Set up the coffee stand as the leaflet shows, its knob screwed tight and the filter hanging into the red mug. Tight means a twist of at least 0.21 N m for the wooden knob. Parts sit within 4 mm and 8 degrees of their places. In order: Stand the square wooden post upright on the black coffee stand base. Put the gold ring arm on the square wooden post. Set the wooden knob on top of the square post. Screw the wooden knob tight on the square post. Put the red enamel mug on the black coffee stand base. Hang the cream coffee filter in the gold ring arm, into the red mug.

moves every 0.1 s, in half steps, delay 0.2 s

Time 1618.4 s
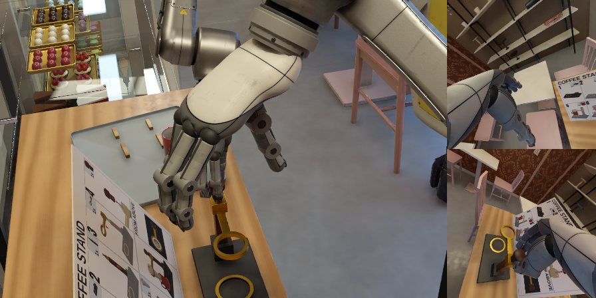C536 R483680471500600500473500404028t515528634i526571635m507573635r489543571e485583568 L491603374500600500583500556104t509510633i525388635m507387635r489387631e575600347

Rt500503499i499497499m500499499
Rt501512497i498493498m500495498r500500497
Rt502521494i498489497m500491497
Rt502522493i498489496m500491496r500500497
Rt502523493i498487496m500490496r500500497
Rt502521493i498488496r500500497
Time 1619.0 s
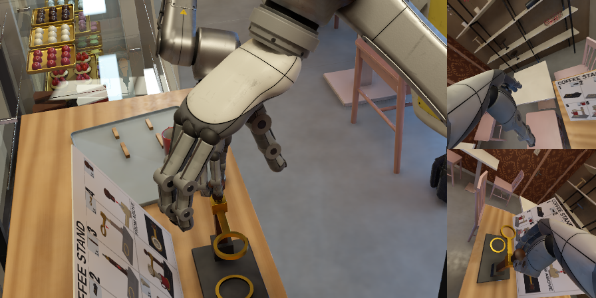C536 R483680471500600500473500404022t515531634i525568635m507569635r489543569e485583568 L491603374500600500583500556104t509510633i525388635m507387635r489387631e575600347

Rt501520494m499491497r500500497
Rt501519494i499489497m499492497r500500497
Rt501518495i499490497r500501497
Rt500509498i499495499m500496499r500500499
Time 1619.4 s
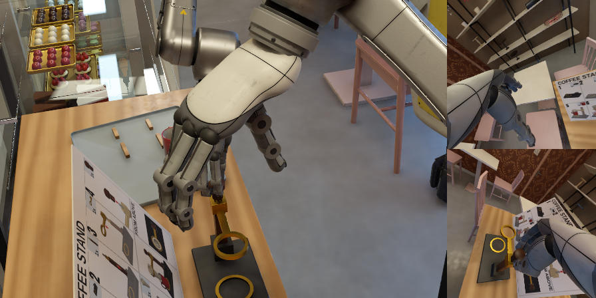C536 R483680471500600500473500404022t515531634i526568635m506569635r490543565e485583568 L491603374500600500583500556104t509510633i525388635m507387635r489387631e575600347

Rt500501500i499500500m501500500r500500502
Rt500499500i499501500m501501500
hold
Ri500501500m500501500
Rt500499500i500501500m500501500
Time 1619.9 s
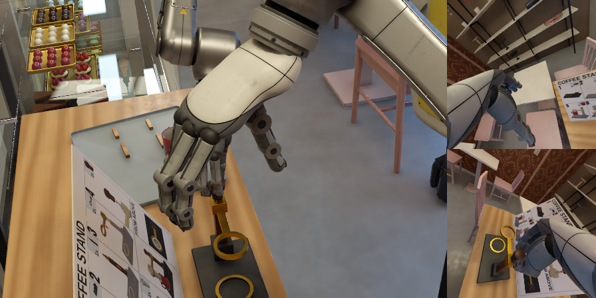C536 R483680471500600500473500404026t515529634i525570636m507571635r490543566e485583568 L491603374500600500583500556104t509510633i525388635m507387635r489387631e575600347

Rt499496500i500505500m500505500
Rt499495500i500507500m500506500r500500503
Ri500505500r500500504
Rt500499500m500502500r500500504
Rr500500503
hold
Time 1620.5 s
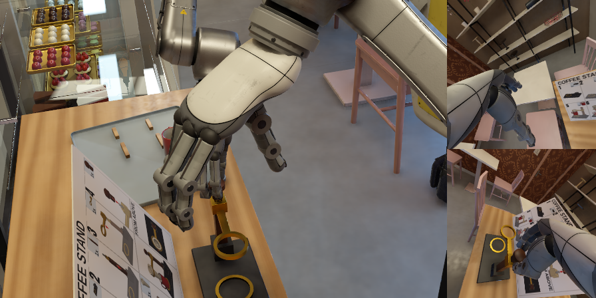C536 R483680471500600500473500404036t514524634i525576636m507577635r490543569e485583568 L491603374500600500583500556104t509510633i525388635m507387635r489387631e575600347

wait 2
Rt500503500i500496499m500497500
Rt501504500i500494499m500496500
Rt501504500i500495500m500496500
Rt501504500i500497500m500496500
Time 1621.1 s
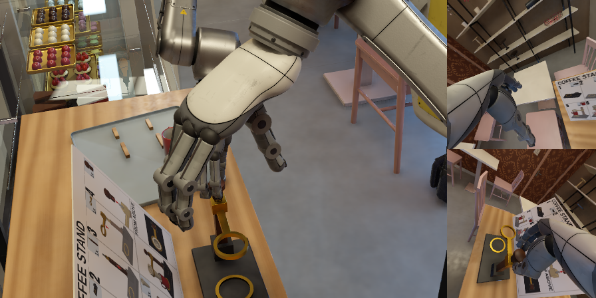C536 R483680471500600500473500404033t515526634i525574635m507575635r489543571e485583568 L491603374500600500583500556104t509510633i525388635m507387635r489387631e575600347

Ri500497500m500496500
Rt500499500i500501500m500499500
Rt500507498i500497499m499498499r500500499
Rt501517495i499493498m499494497r500500497
Rt502524493i499489497m499490496
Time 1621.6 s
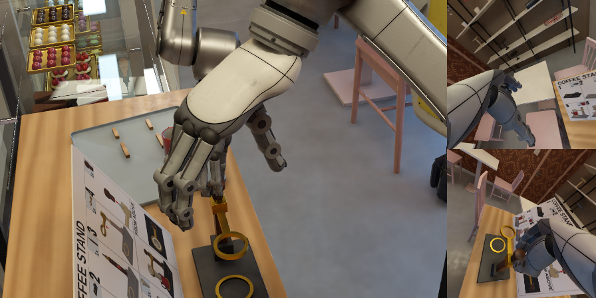C536 R483680471500600500473500404024t515530634i526570635m507571635r489543571e485583568 L491603374500600500583500556104t509510633i525388635m507387635r489387631e575600347

Rt502521493r500500497
Rt501521493i498489497r500500497
Rt501521493i498488497m500491497r500500497
Rt501521494r500500497
Rt501521494r500501497
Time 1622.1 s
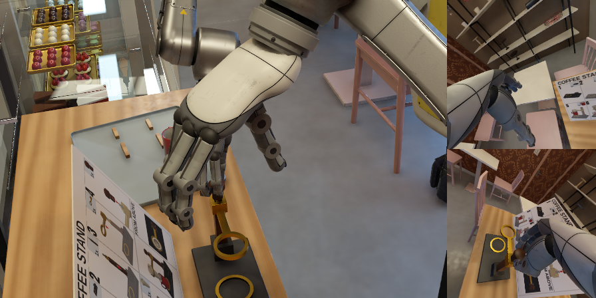C536 R483680471500600500473500404021t516532633i526569635m506570634r490543566e485583568 L491603375500600500583500556104t509510633i525388635m507387635r489387631e575600347

Rt501520494i498490497m500492497r500501497
Rt500510497i499495498m500496498r500500499
Rt500500499i500501500m499500500r500499502
Rm500501500
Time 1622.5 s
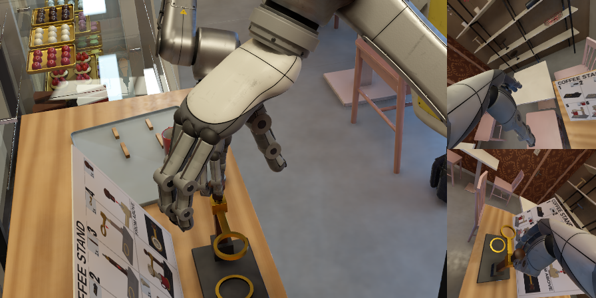C536 R483680471500600500473500404022t515531634i526569635m506569634r489544563e485583568 L491603375500600500583500556104t509510633i525388635m507387635r489387631e575600347

Rt500499500i500501500
Ri500501500m501501500
Ri500501500m500502500
Rt499496500i500505500m500505500
Rt499495500i500506500m500506500r500500503
Rm500504500r500500505
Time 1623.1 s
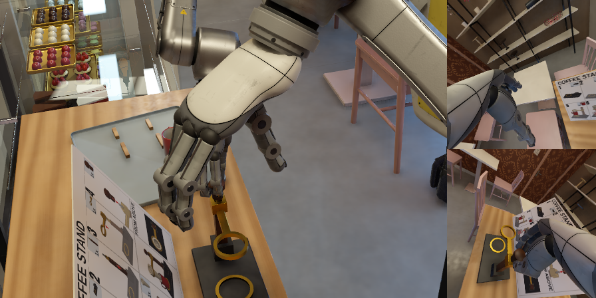C536 R483680471500600500473500404027t515529634i526571635m506572635r490543565e485583568 L491603374500600500583500556104t509510633i525388635m507387635r489387631e575600347

Rt500499500r500500505
hold
Rr500500502
hold
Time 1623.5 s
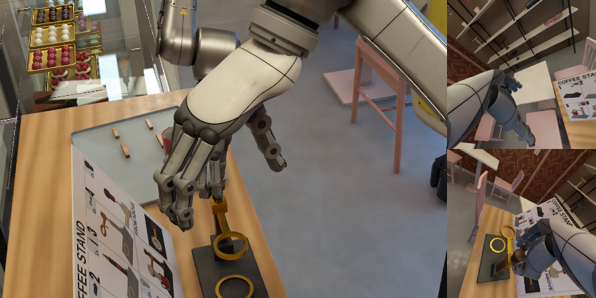C536 R483680471500600500473500404036t514524634i526576635m506577635r490543569e485583568 L491603374500600500583500556104t509510633i525388635m507387635r489387631e575600347

hold
Rt500503500i500497500m501498500
Rt501504500i500495500m501496500
hold
Rt500503500i500495500m500496500
Rt500503501m500496501
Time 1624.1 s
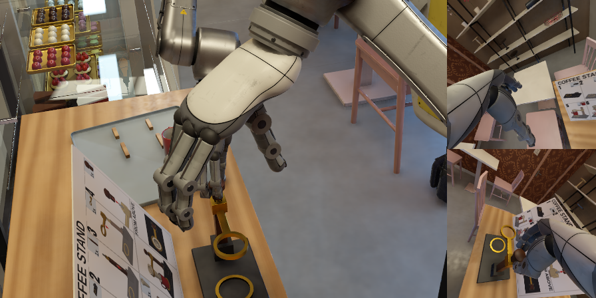C536 R483680471500600500473500404029t515528634i526572635m507573635r489543571e485583568 L491603374500600500583500556104t509510633i525388635m507387635r489387631e575600347

hold
Rt500503500m500499500
Rt501512496i499494498m499496497r500501497
Rt502519493i498491497m499492496r500500497
Rt501516495i498492498m499493497r500500497
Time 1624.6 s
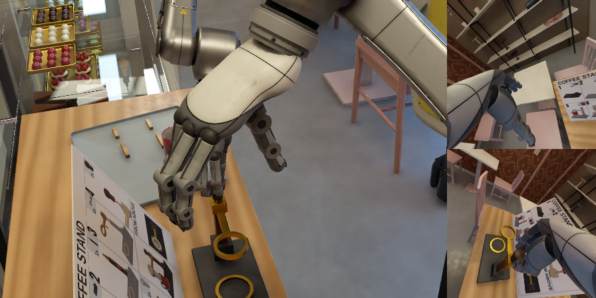C536 R483680471500600500473500404025t515530635i526570635m507571635r489543571e485583568 L491603375500600500583500556104t509510633i525388635m507387635r489387631e575600347

Rt501516496i499491498m500492498r500500497
Rt501514496m500493498r500500497
Rt501515496r500500497
Rt500508498i499496499m500497499r500500499
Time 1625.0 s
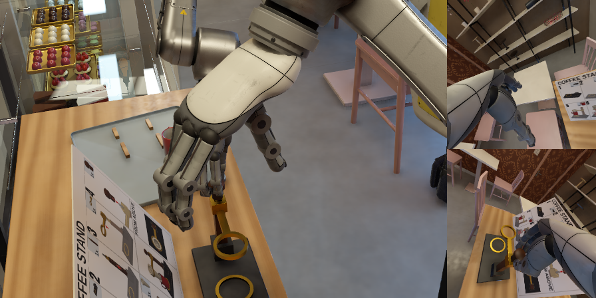C536 R483680471500600500473500404022t515531634i526568635m507569635r489544566e485583568 L491603375500600500583500556104t509510633i525388635m507387635r489387631e575600347

Rt500501500i499501500m500501500r500500502
Rt500499500
Ri500501500m500501500
Ri500501500m500501500
Rt500499500i500502500m500502500
Rt499496500i500505500m500505500
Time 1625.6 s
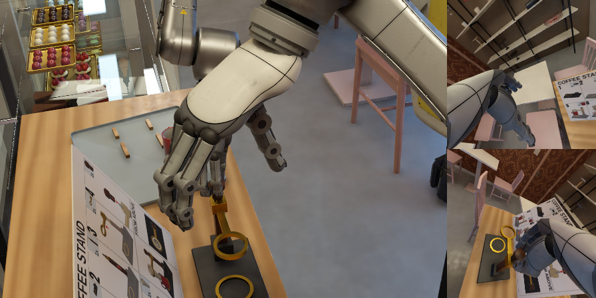C536 R483680471500600500473500404027t515529634i526571635m507572635r489544567e485583568 L491603374500600500583500556104t509510633i525388635m507387635r489387631e575600347

Ri500504500m500504500
Ri500504500m500502500r500500501
Rt500499500m500501500r500500502
Rr500500503
Ri500501500
Rm500501500r500500502
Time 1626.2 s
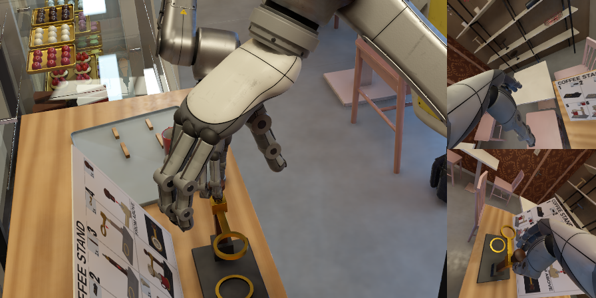C536 R483680471500600500473500404035t514525634i526576635m507576635r489543569e485583568 L491603374500600500583500556104t509510633i525388635m507387635r489387631e575600347

hold
Rt501503500i500496500m500497500
Rt501505500i500495500m500496500
Ri500495500m500496500
Rt501504500i500495500m500496500
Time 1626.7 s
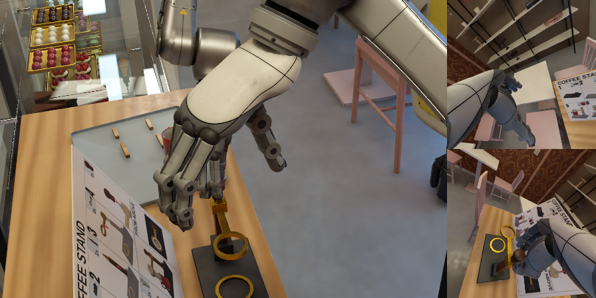C536 R483680471500600500473500404030t515527634i526573636m507574635r489543571e485583568 L491603374500600500583500556104t509510633i525388635m507387635r489387631e575600347

Rt500499500i500499500m500501500
Rt500505499i500498499m500498499r500500499
Rt501514496i499494498m500495498r500500497
Rt502520494i499491497m500491497
Rt501515496i499493498m500495498r500500497
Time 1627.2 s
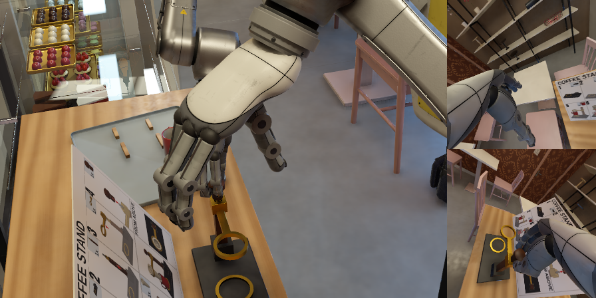C536 R483680471500600500473500404026t515529634i526570635m507572635r489543571e485583568 L491603375500600500583500556104t509510633i525388635m507387635r489387631e575600347

Rt501515496i499492498m500494498r500500497
Rt501515496m500493498r500500497
Rt501516496i499491498r500500497
Rt501517495r500501497
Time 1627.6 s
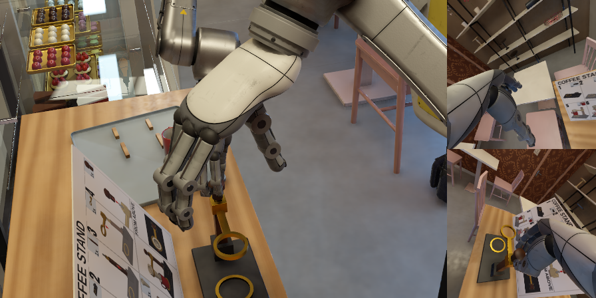C536 R483680471500600500473500404022t515531634i526569635m507570634r489544566e485583568 L491603375500600500583500556104t509510633i525388635m507387635r489387631e575600347

Rt500509498i499496499m500497499r500500499
Rt500500499i500501500m500500499r500500502
Rt500499500m500501500
Ri500501500m500501500
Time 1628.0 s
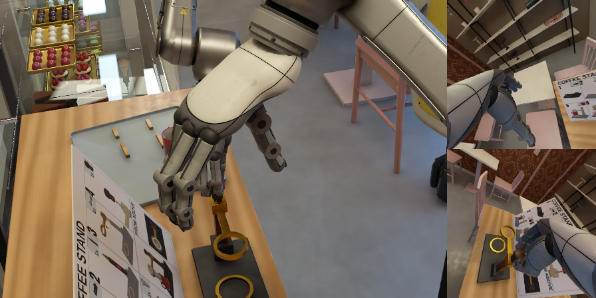C536 R483680471500600500473500404023t515531634i526569635m507570634r490544564e485583568 L491603375500600500583500556104t509510633i525388635m507387635r489387631e575600347

Rt500499500i500501500m500501500
Ri500502500m500502500
Rt500497500i500504500m500504500
hold
Ri500503500m500502500
Ri500502500r500500503
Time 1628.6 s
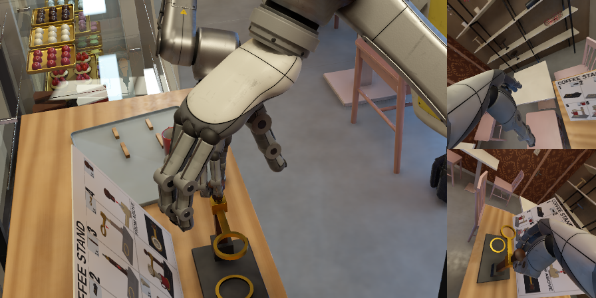C536 R483680471500600500473500404030t515527634i526573635m507574634r489544566e485583568 L491603374500600500583500556104t509510633i525388635m507387635r489387631e575600347

Rt500499500i500502500m500501500r500500504
Rt500499500m500501501
Rr500500502
hold
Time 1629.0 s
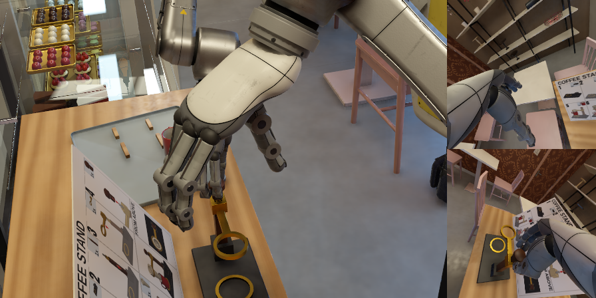C536 R483680471500600500473500404034t515526634i526576635m507576634r489544569e485583568 L491603374500600500583500556104t509510633i525388635m507387635r489387631e575600347

Rt500503500i499497500m500497500r500500501
Rt501504500i499495500m500495500
Rm500495500
Rt500503500i500495500m500495500
Rt500503501
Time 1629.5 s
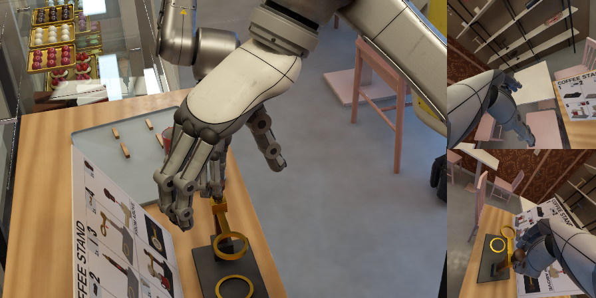C536 R483680471500600500473500404027t515529634i525572635m507572635r489544571e485583568 L491603375500600500583500556104t509510633i525388635m507387635r489387631e575600347

Rt500503499i500499499m500498499
Rt501511497i499496499m500495498r500500497
Rt501518494i499493497m499492496
Rt501518495i499492498m499491497r500500497
Rt501518494m499491496r500500497
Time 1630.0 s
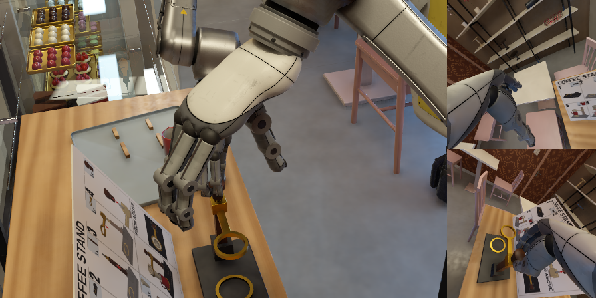C536 R483680471500600500473500404023t515531634i525570635m507570635r489544570e485583568 L491603374500600500583500556104t509510633i525388635m507387635r489387631e575600347

Rt501516496m500492497r500500497
Rt501514496r500500497
Rt501514496r500501497
Rt500507498i500497499m500496499r500500499
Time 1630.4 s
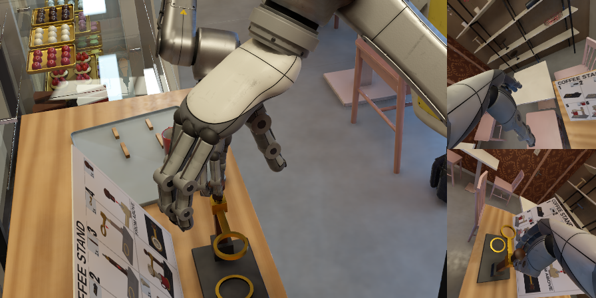C536 R483680471500600500473500404022t515531633i525569635m506569635r489544566e485583568 L491603375500600500583500556104t509510633i525388635m507387635r489387631e575600347

Rt500501500i500501500m499500500r500500502
Rt500499500m500501500
Ri500501500
Ri500501500m500501500
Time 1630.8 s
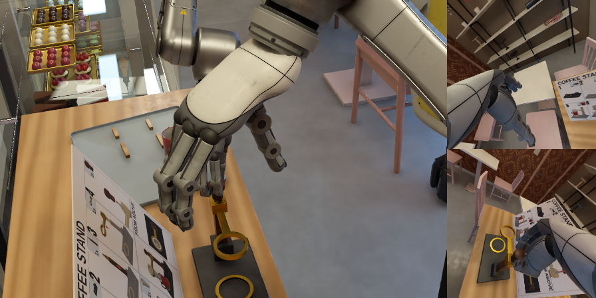C536 R483680471500600500473500404024t515530634i526570635m506570635r489544565e485583568 L491603374500600500583500556104t509510633i525388635m507387635r489387631e575600347

Rt500499500i500501500m500501500
Rt500497500i500504500m500504500
Rt499496500
Rt500498500m500503500
Rt500499500i500502500m500502500r500499502
Rr500499504
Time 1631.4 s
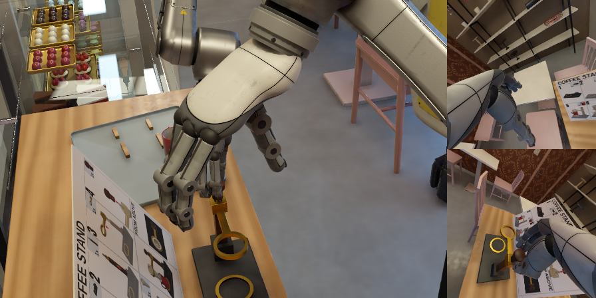C536 R483680471500600500473500404033t515526634i526574635m506575635r489544566e485583568 L491603374500600500583500556104t509510633i525388635m507387635r489387631e575600347

Rt500499500i500502500
Rm500501500r500500503
hold
Rt500503500i500498500m500497500
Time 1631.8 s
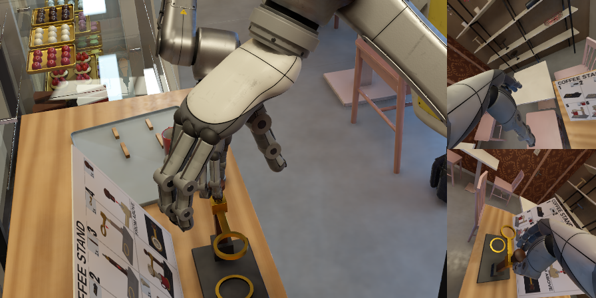C536 R483680471500600500473500404035t514525634i526577635m506576635r489543571e485583568 L491603374500600500583500556104t509510633i525388635m507387635r489387631e575600347

Rt501504500i500497500m500495500
Ri500497500
Rt500503500i500497500m500495500
Rt500503500i500497500
Ri500497500
